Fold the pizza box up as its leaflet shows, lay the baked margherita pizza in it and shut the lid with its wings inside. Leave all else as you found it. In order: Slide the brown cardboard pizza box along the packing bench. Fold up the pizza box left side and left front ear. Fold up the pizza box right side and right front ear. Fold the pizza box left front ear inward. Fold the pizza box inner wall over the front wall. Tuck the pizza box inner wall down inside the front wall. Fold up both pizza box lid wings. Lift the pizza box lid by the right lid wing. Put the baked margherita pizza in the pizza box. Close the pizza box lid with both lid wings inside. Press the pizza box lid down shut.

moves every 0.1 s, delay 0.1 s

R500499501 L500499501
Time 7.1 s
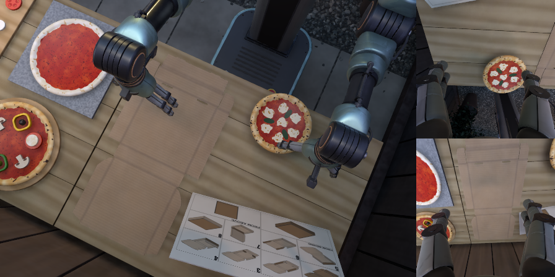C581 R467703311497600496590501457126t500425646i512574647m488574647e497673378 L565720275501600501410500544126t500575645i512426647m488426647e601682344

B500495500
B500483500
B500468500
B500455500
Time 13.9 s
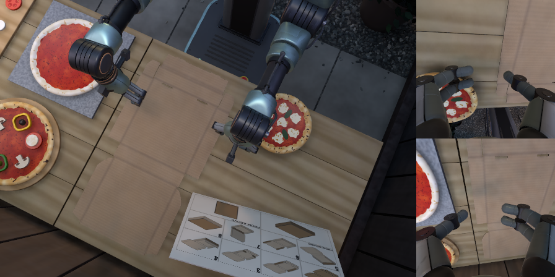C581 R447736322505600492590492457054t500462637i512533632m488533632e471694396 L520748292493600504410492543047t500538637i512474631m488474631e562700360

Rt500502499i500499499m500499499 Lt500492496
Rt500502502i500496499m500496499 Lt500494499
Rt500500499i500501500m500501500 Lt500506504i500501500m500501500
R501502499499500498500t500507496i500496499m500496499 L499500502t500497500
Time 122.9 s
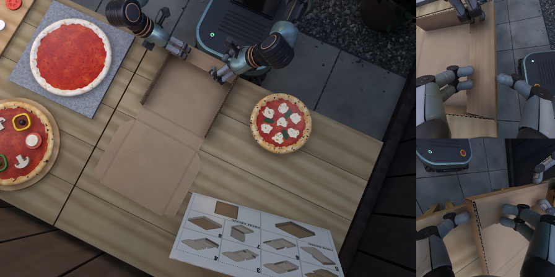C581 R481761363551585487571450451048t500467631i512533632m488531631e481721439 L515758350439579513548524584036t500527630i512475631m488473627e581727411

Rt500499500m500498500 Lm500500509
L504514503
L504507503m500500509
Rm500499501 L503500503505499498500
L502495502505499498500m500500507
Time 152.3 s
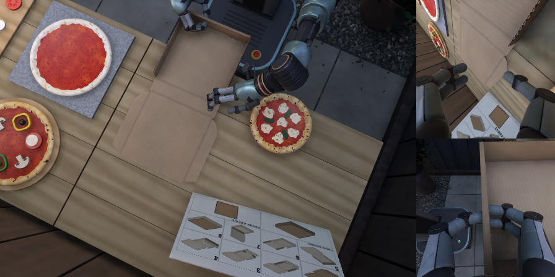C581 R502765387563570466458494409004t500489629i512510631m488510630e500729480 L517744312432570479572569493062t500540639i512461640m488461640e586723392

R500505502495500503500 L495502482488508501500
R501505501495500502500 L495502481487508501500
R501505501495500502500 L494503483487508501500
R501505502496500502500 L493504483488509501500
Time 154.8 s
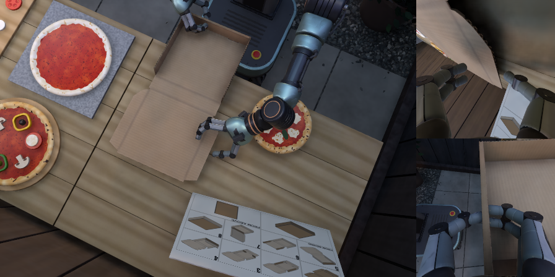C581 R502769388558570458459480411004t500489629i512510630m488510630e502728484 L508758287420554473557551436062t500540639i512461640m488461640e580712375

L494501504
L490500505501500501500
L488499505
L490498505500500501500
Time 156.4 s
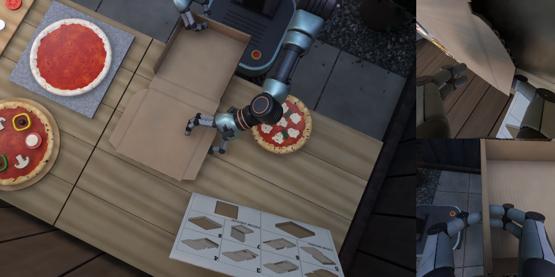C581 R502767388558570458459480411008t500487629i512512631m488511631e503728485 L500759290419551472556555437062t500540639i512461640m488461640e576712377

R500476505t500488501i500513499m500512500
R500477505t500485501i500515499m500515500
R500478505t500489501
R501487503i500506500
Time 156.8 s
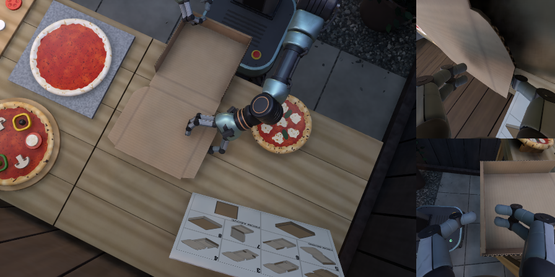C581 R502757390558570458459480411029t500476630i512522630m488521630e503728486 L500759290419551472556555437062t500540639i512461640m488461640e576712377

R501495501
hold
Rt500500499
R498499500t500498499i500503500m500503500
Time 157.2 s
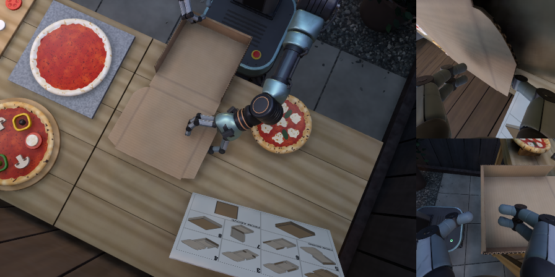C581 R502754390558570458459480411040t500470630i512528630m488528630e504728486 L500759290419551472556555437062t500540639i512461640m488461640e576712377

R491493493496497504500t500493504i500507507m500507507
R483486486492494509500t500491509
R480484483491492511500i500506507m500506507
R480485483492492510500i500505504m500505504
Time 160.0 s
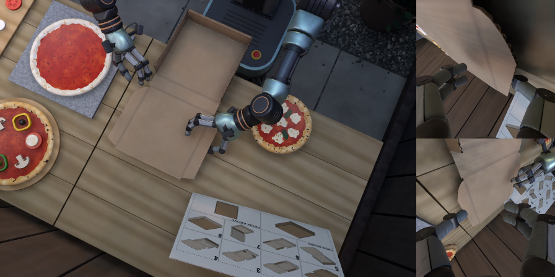C581 R453742334526562426571436471062t500460639i512539640m488539640e470721444 L500759290419551472556555437062t500540639i512461640m488461640e576712377

R489507480491493510500
R489508481491493511500
R490509482491493511500
R492511484492493510500
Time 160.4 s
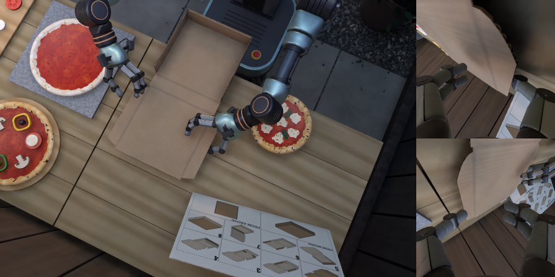C581 R447746325526556421583445488062t500460639i512539640m488539640e466717438 L500759290419551472556555437062t500540639i512461640m488461640e576712377

R493520486495496506500
R495528489497499503500
R498528493499500501500
R501521497
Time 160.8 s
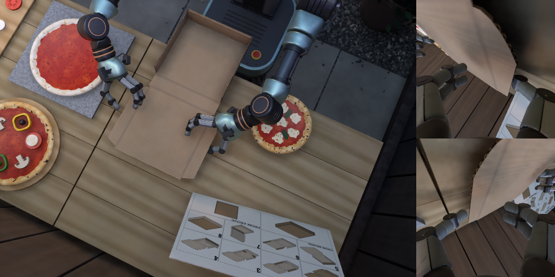C581 R444755319526553419587451496062t500460639i512539640m488539640e464712432 L500759290419551472556555437062t500540639i512461640m488461640e576712377

R504512498500500499500
R507505498
R509499497499501499500
R510498497499501499500
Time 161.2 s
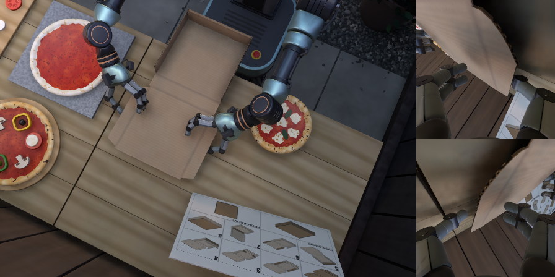C581 R446762317527552419587450497062t500460639i512539640m488539640e464710428 L500759290419551472556555437062t500540639i512461640m488461640e576712377

R511498497499500499500
R510498497
R506498499500500499500
hold
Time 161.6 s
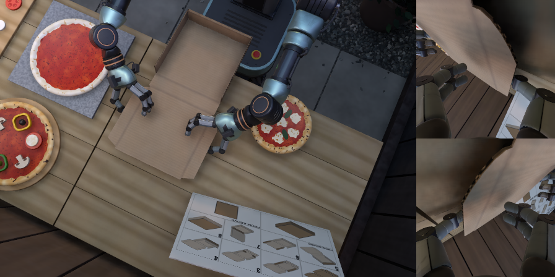C581 R450762315527551418586449497062t500460639i512539640m488539640e466710428 L500759290419551472556555437062t500540639i512461640m488461640e576712377

hold
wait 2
R501498502
hold
hold
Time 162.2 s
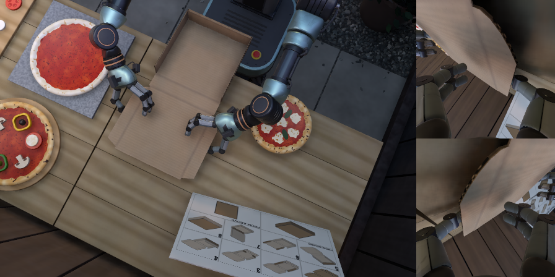C581 R450761315527551418586449497062t500460639i512539640m488539640e466710428 L500759290419551472556555437062t500540639i512461640m488461640e576712377

hold
R501499500502500504500 L500501500498501495500
R501500499504499509500 L500503499495501491500
R502501498504499510500 L500503499495502490500
R502502499504499510500 L500503499495502490500
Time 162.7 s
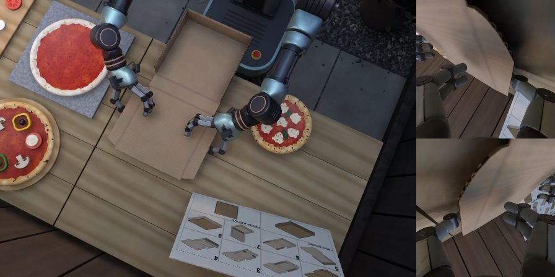C581 R450762315525554420588452496062t500460639i512539640m488539640e467710427 L500760290421555472558550436062t500540639i512461640m488461640e575712377

R501502500504500511500 L499503499495502490500
R501501500504500511500 L499503501495501490500
R502502501505500510500t500501500 L500503502495500489500
R501503501505500510500 L500503502495500489500
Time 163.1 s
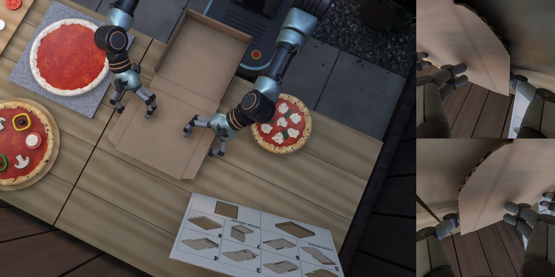C581 R450763314516563424595469494063t500459639i512539640m488539640e471711426 L499762289430565469563534430062t500540639i512461640m488461640e572711377

R501503500504500511500i500499501 L499503502495500489500i500501500
R501503500505500511500 L499504502495500489500
R502503501505500511500t500503499 L499504502494500489500
R502504501505499512500t500504499i500497501 L499505502494501489500t500496499i500502501
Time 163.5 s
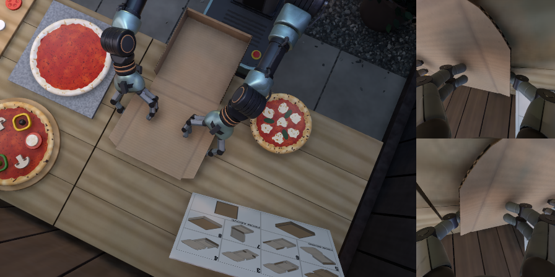C581 R450765314507570429598483492065t500458640i512541639m488539640e474710424 L499762289441572464567520429065t500543639i512460639m488461640e568711379

R502506501505499513500 L499506502494501488500t500495499
R502505500505500513500t500505499i500497501 L499505502494500488500t500494499
R502503501504500510500i500496501 L499503503494500490500i500503502
R502501501503500508500t500506498 L499501503495500492500t500493498i500504502
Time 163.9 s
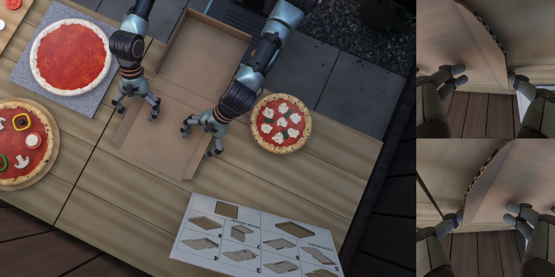C581 R451766314497575434600497492066t500457640i512541639m488539640e478709422 L498764289451577459569506428067t500544640i512459639m488461640e564709380

R503501500502500507500t500507498i500496502 L498502503496501493500t500492498
R504501500502500506500i500496502 L498502503497501494500i500504502
R503502500501500505500t500507498 L499502502497500496500t500491498
R502502501 L499503502t500491497
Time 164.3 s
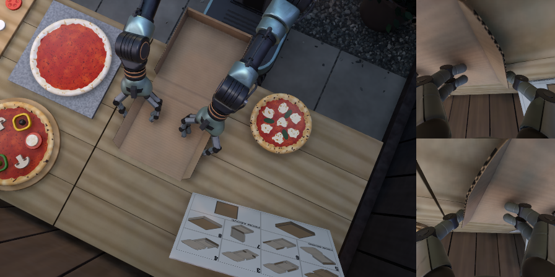C581 R451766314492577436600503492064t500458640i512539639m488539640e480708420 L497763290456579457569498427065t500543640i512461639m488461640e561708381

Rt500508497 Lt500491497i500502503
Ri500497502 Lt500491497
Rt500508497 Lt500491497
hold
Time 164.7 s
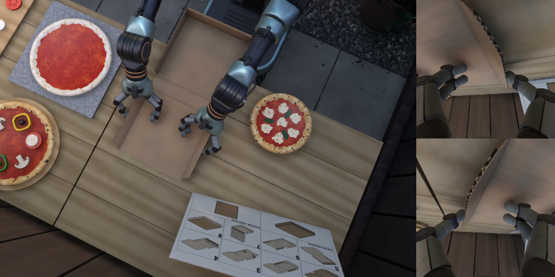C581 R452766314491577437600505492063t500458639i512539639m488539640e480708420 L497762290457579457568497427063t500541639i512461639m488461640e561708382

Ri500498502 Lt500491498
Rt500509498 Lt500491498
R502502500 L499503502
R504500499i500498502 L497501503i500501502
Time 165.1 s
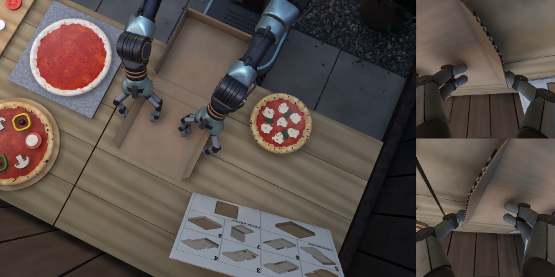C581 R452765314491577437600505492063t500459639i512539640m488539640e480708420 L497762290457579457568497427062t500540639i512461640m488461640e561708381

R507498498 L494499504499499499500i500501502
R508497498499500501500i500499502 L493498505499499500500
R509496498499500499500t500509498 L492496506499500502500
R510495498498500498500i500502501 L492495507500500503500i500498501
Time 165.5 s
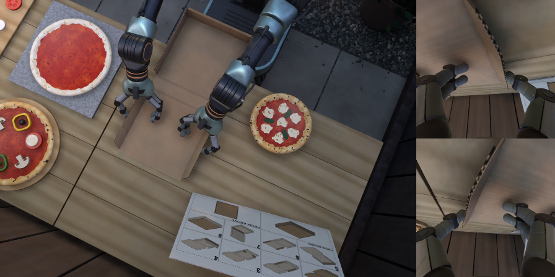C581 R452765313490577437600506492061t500459639i512536641m488539640e481708420 L496762290458580456569496428061t500540638i512464641m488461640e560709382

R510495498498500498500i500502499 L492495506501500503500t500491499i500498500
R510496498498500497500 L492496506501501503500i500498499
R509496497498499497500 L492497505501501503500i500499498
R509497497498499496500t500509499i500501499 L492497505501500504500
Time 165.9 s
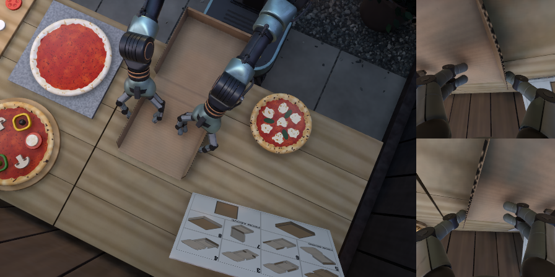C581 R454764312492576436600503491062t500459638i512538641m488539640e482709421 L494761291456579457569499428062t500541638i512462642m488461640e560709383

R509497497498499496500t500509499 L492497505502500504500
R509497498498500497500 L492497505502501504500
R509498498498500497500 L492498505502501504500t500491499
R510499497498499496500 L492499505502501504500
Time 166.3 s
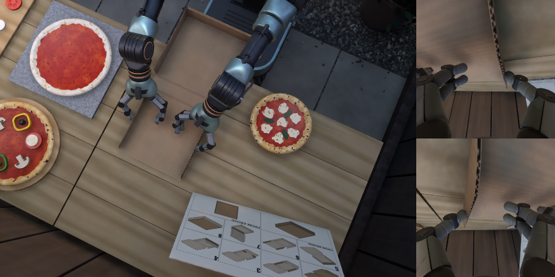C581 R456763311495575434600499492062t500460639i512539640m488539640e482709421 L492760292453578458569503428062t500540639i512461640m488461640e560709383

R509498497499499496500 L493499505
R507498499t500510499 L495499504501501502500
hold
hold
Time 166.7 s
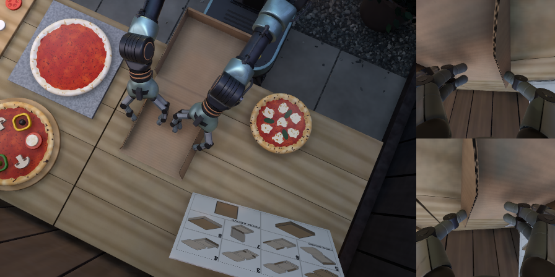C581 R458763310498574433600495491062t500459639i512539640m488539640e482708420 L491760293450577460569507428062t500540639i512461640m488461640e560709383

hold
R503498500 L499498502500500501500t500492499
R501498501 L501497501
R499497502 L502497501
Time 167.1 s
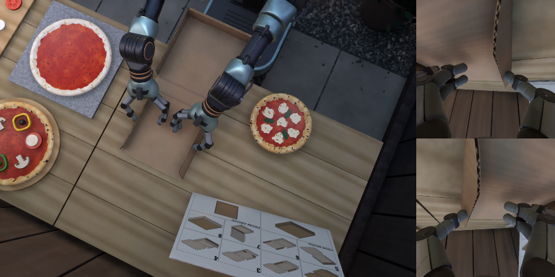C581 R458763310498574433600495492061t500461639i512539640m488539640e482708420 L491760293450576459569507428061t500540639i512461640m488461640e560709383

R498498503 L503497501500501500500
R498498503t500506499 L504498500t500494500
R498498503 L503498500
R499498502499500500500t500504499 L501498501
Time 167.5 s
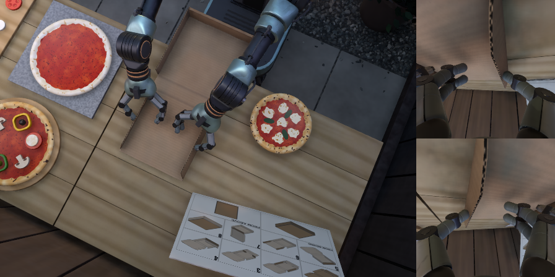C581 R456763311498574433600495492058t500464639i512539640m488539640e481709421 L493760292450577459569506428059t500537639i512461640m488461640e561709383

Rt500503499 Lt500497499
Rt500502499
Rt500501500 Lt500498499
Rt500501500 Lt500498499
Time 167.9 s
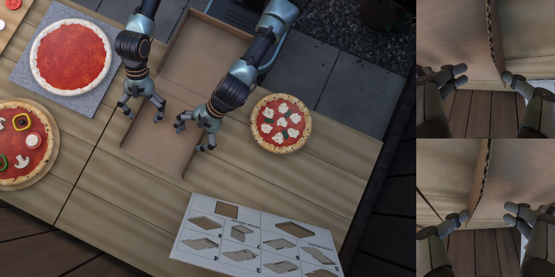C581 R455763312498574433600495492058t500464638i512539640m488539640e481709422 L493760292450577459569506428059t500537639i512461640m488461640e561710383

Rt500501500 Lt500498499
Rt500501500 Lt500498499
Rt500501500 Lt500498500
Rt500501500 Lt500498500
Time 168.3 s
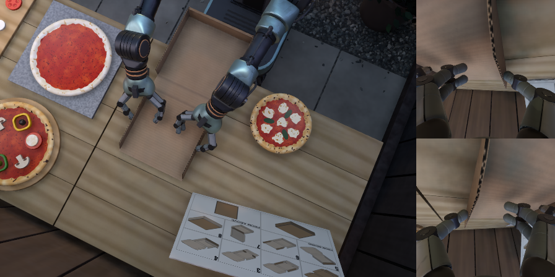C581 R455763312498574433600495492060t500461639i512539640m488539640e481709422 L493760292450577459569506427061t500539639i512461640m488461640e561710383

Rt500501500
hold
hold
Rt500502499
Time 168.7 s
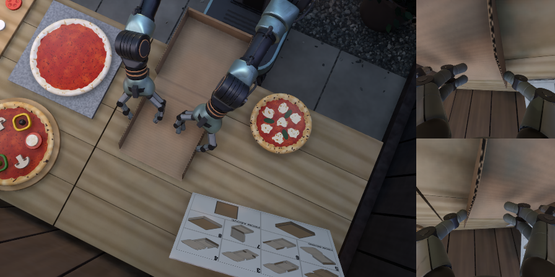C581 R455763312498574433600495492062t500460639i512539640m488539640e481709422 L493760292450577459569506427062t500540639i512461640m488461640e561710383

hold
hold
B501500500
Rt500503500 B502500500
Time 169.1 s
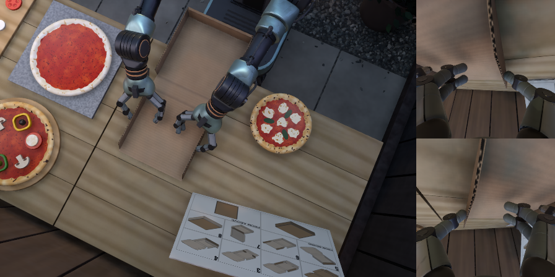C581 R455763312498574433600495492063t500459639i512539640m488539640e481709422 L493760292450577459569506427062t500540639i512461640m488461640e561710383

B503500500
Rt500504500 L499499501 B504500500
B505500500
Lt500498500 B505499500
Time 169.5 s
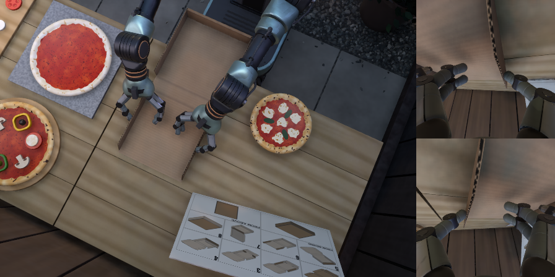C581 R455763311498574433600495492063t500459639i512539640m488539640e480709420 L493760291450577459569506427062t500540639i512461640m488461640e561710382

B505499500
Rt500504499 B506500500
Rt500504499 B507500500
Lt500497499 B508500500
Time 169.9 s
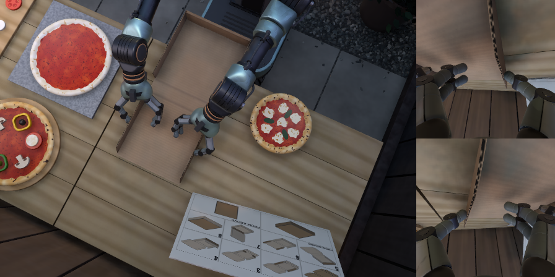C581 R454763309498574433600495492062t500459639i512539640m488539640e479709418 L492760289450577459569506427062t500540639i512461640m488461640e560710380

B508499500
Rt500504500 B508499500
B509499500
B509500500
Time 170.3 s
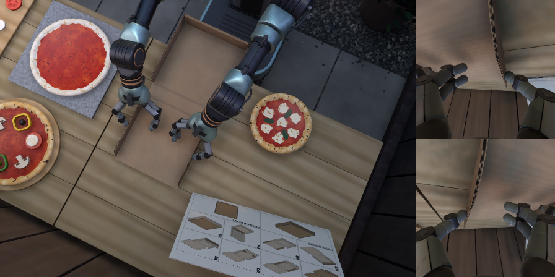C581 R452763306498574433600495492062t500460639i512539640m488539640e477709415 L490760286450577460569506427062t500541639i512461640m488461640e558710376

B510500500
B510500500
B510499500
Lt500496500 B511499500
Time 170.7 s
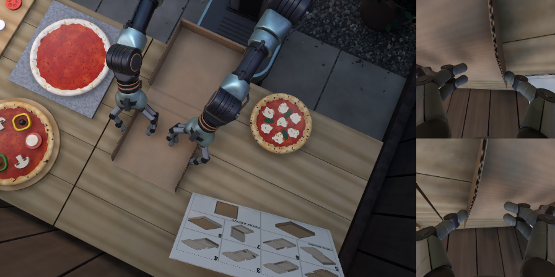C581 R450763302498574433600495492062t500460639i512539640m488539640e475709412 L488760282450577459569506427062t500541639i512461640m488461640e556710373

B511499500
B511499500
B510500500
B511500500
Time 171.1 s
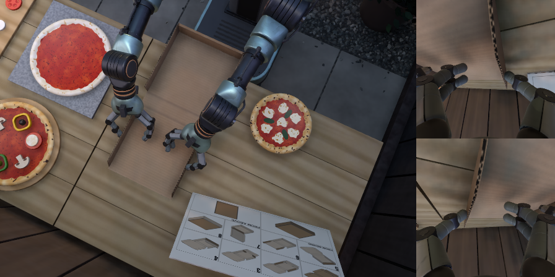C581 R448763298498574433600495492062t500460639i512539640m488539640e473709408 L486760278450577459569506427062t500540639i512461640m488461640e554710369

B511499500
B511499500
B510500500
L499498502 B510500500
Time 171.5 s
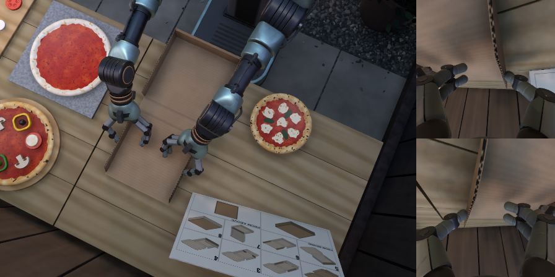C581 R446763294498574433600495492062t500460639i512539640m488539640e470709403 L484760274450577459569506428062t500540639i512461640m488461640e551710364

B510499500
Rt500503499 B509499500
B509499500
B509500500
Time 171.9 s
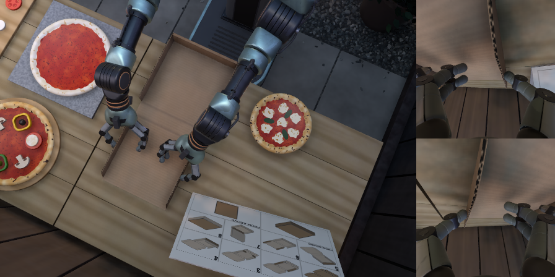C581 R443763290498574433600495492062t500460639i512539640m488539640e468709400 L481760270450577459569506428062t500540639i512461640m488461640e549710361

B508500500
B507500500
B507499501
B506499500
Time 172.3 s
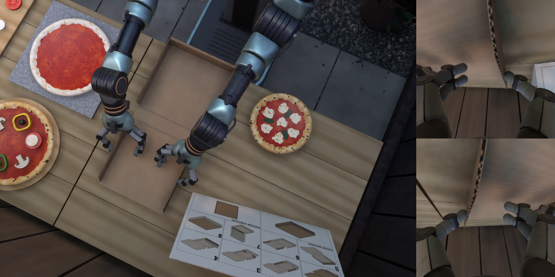C581 R441763287498574433600495492062t500460639i512539640m488539640e467709397 L480760266450577460569506428062t500540639i512461640m488461640e548710358

B505500500
B505500500
Rt500504500 B505500500
Lt500496499 B504500500
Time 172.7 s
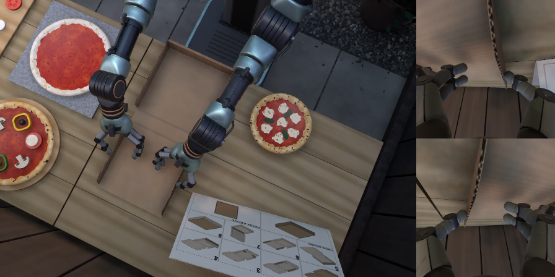C581 R440763285498574433600495492062t500460639i512539640m488539640e466709394 L478760264450577459569506428062t500540639i512461640m488461640e546710356

hold
B502499500
hold
hold
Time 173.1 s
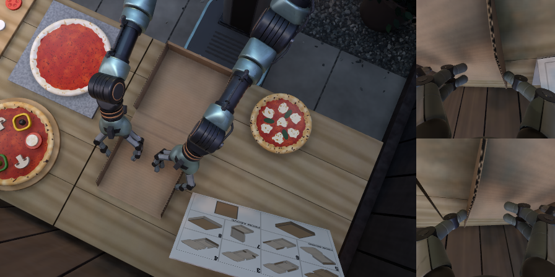C581 R440763283498574433600495492062t500460639i512539640m488539640e465709393 L478760263450577459569506428061t500540639i512461640m488461640e546710354

B503500500
Lt500497500 B506500500
B505500500
hold
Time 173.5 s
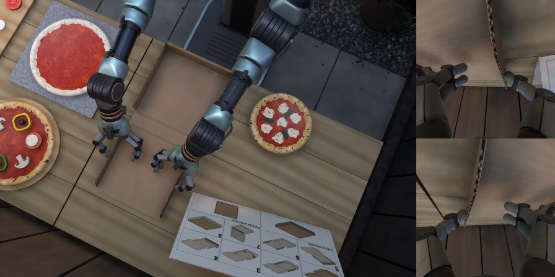C581 R439762282498574432600495492062t500460639i512539640m488539640e464709392 L477759262450576459569506428061t500540639i512461640m488461640e545710353

Rt500504499
hold
hold
hold
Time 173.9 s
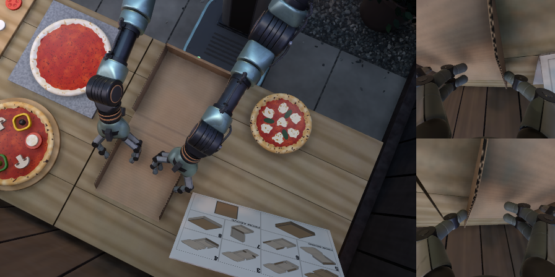C581 R439762282498574433600495492061t500460639i512539640m488539640e464709392 L477760262450576459569506428062t500540639i512461640m488461640e545710353

hold
hold
hold
R499497503500499501500t500503500 L504498500500500500500
